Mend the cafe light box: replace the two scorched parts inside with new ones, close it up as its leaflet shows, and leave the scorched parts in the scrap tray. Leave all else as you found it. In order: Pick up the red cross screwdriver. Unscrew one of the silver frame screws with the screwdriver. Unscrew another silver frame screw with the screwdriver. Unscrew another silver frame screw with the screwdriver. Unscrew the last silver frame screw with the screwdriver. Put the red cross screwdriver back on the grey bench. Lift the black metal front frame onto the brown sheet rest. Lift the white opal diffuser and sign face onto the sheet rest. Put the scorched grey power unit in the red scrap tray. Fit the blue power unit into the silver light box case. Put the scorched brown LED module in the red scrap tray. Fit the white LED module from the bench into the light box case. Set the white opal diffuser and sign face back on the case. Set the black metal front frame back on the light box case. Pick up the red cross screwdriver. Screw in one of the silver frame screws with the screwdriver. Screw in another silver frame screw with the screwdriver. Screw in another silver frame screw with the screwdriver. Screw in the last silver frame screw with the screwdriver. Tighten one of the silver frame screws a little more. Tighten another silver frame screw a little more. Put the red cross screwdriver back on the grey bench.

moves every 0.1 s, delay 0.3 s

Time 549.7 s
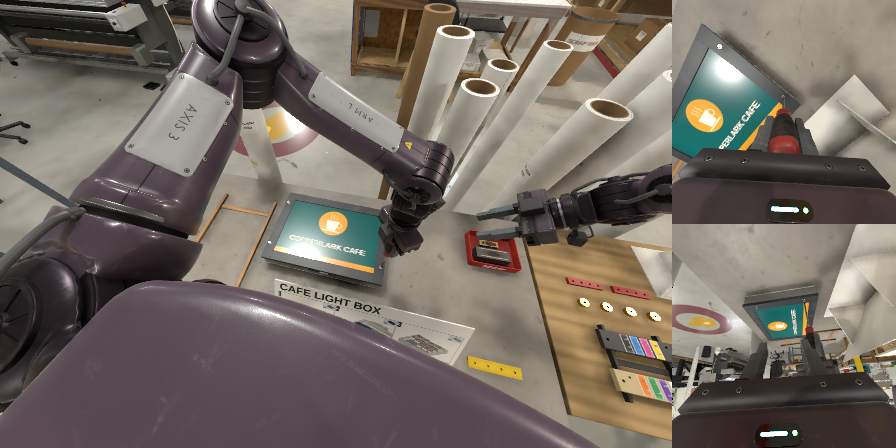C558 R585616322432570522469499405047e626553231 L535637318500600500552500415029e471531328 E523557

L499499500500449500500e499512503
L498499500500449500500
L499499500500449500500e500506501
L498500500500449500500e502502499
L499499500501449500500e501502500
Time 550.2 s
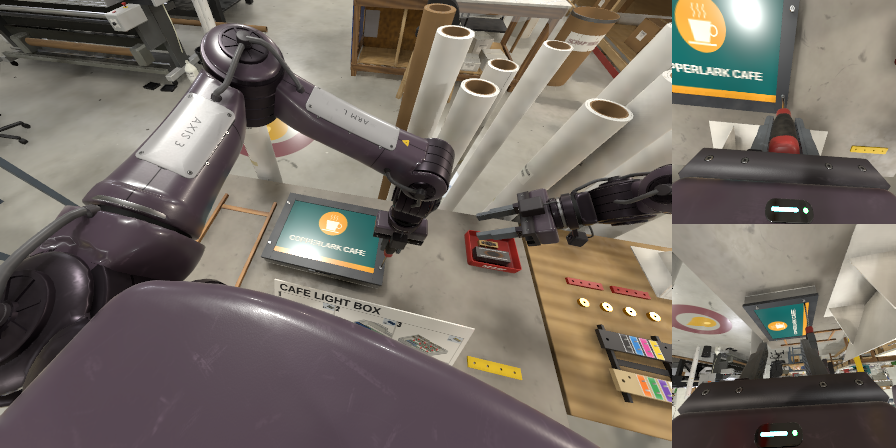C558 R585616322432570522469499405047e626553231 L536637318500600500600500497029e468539330 E523557

L498499499500449500500e501500500
L498499499500448500500e501500500
L497499499500448500500e501499499
L497499500500449500500
L498499500500450500500e501500500
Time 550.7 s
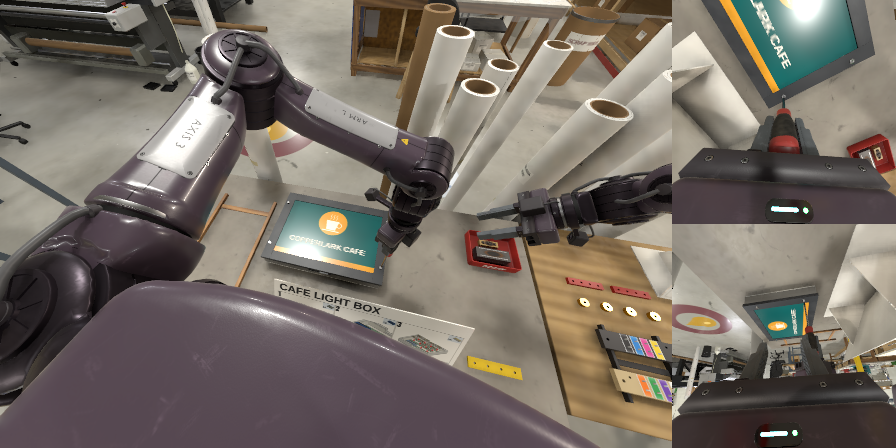C558 R585615322432570522469499405047e626553231 L535637318500600500558500581029e468539330 E523557

L498499499500453500500e502498500
L498499499500458500500
L498500499500465499500e501500500
L498500499500472500500
L498499499500480500500e502499499
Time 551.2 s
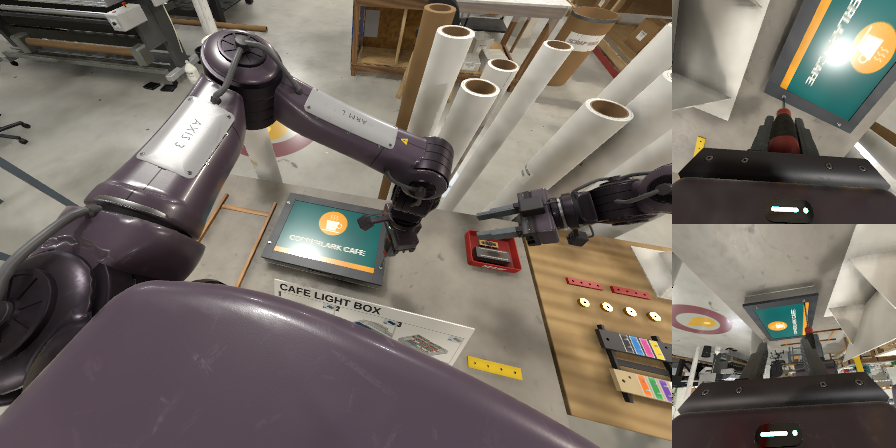C558 R585616322432570522469499405047e626553231 L535637318500600500472500596029e468540331 E523557

L498499499500487500500
L499498499
hold
hold
hold
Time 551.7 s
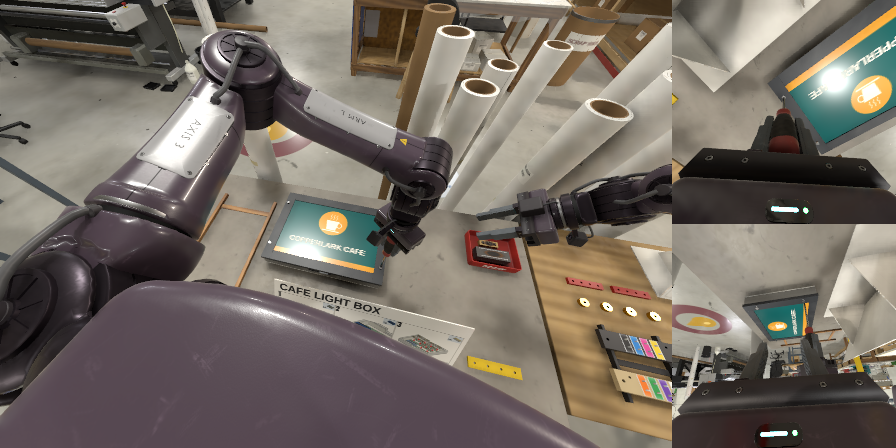C558 R585616322432570522469499405047e626553231 L535637318500600500442500581029e468539330 E523557

L498500500
L498501500
L498502500
L498503500
L499504499
L499503499
L499503499
